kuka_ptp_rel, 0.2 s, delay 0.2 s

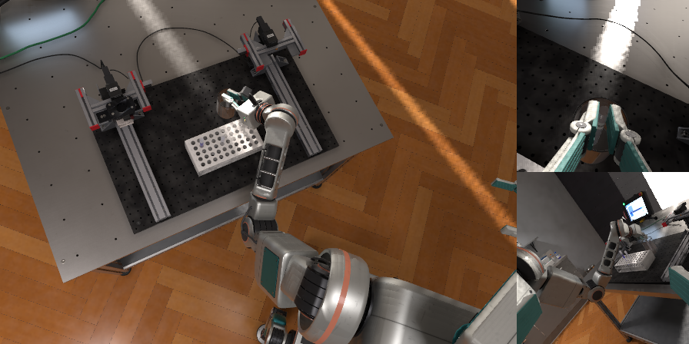R joints 27 27 -5 120 -95 94 -43, 428 -106 351, -7 99 -7, 92 4 -39, 144. L joints 18 23 16 106 127 111 2, 551 675 118, 36 68 -63, 88 -47 1, 12. Torso joints 304. Camera -19 539 1300, 30 -3 -95, 33 -93 13

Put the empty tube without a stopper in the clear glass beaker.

L: PTP_REL {A1 -0.06, A2 0.41, A3 -0.62, A4 -0.28, A5 -0.18, A6 0.32, A7 0.31}
L: GRIP(9.3)
